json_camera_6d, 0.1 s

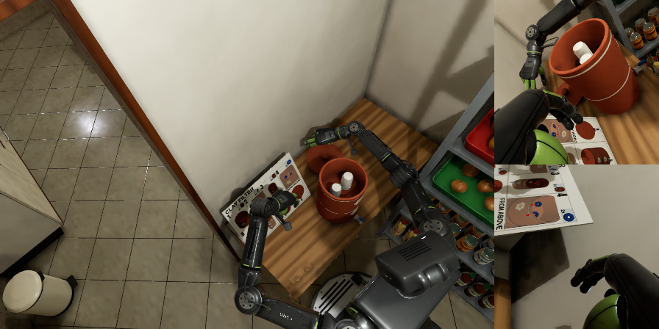R 331 -99 1655, -32 18 93, -93 11 -35, 61, tips 15 9 125, 24 85 126, 6 85 125, -10 40 66, -21 39 60. L 161 181 1340, 13 47 87, -71 66 -25, 55, tips 15 -12 125, 24 -82 125, 6 -82 125, -10 -40 66, -21 -39 60. Base. Camera 1645, -13 -47 -88
{"right": {"position": [0.331, -0.099, 1.655], "rotation": [0.165, 0.978, -0.129, -0.932, 0.112, -0.345], "gripper": 0.061, "thumb": [0.015, 0.009, 0.125], "index": [0.024, 0.085, 0.126], "middle": [0.006, 0.085, 0.125], "ring": [-0.010, 0.040, 0.066], "little": [-0.021, 0.039, 0.060]}, "left": {"position": [0.161, 0.181, 1.340], "rotation": [0.690, 0.591, -0.418, -0.712, 0.657, -0.248], "gripper": 0.055, "thumb": [0.015, -0.012, 0.125], "index": [0.024, -0.082, 0.125], "middle": [0.006, -0.082, 0.125], "ring": [-0.010, -0.040, 0.066], "little": [-0.021, -0.039, 0.060]}, "base": [0.000, 0.000, 0.000]}

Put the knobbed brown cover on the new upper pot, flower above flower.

{"right": {"position": [0.355, -0.082, 1.679], "rotation": [0.212, 0.976, -0.037, -0.951, 0.198, -0.239], "gripper": 0.061, "thumb": [0.015, 0.009, 0.125], "index": [0.024, 0.085, 0.126], "middle": [0.006, 0.084, 0.125], "ring": [-0.010, 0.040, 0.066], "little": [-0.021, 0.039, 0.060]}, "left": {"position": [0.161, 0.181, 1.340], "rotation": [0.690, 0.591, -0.418, -0.712, 0.657, -0.247], "gripper": 0.056, "thumb": [0.015, -0.012, 0.125], "index": [0.024, -0.082, 0.125], "middle": [0.006, -0.083, 0.125], "ring": [-0.010, -0.041, 0.066], "little": [-0.021, -0.039, 0.060]}, "base": [0.000, 0.000, 0.001]}
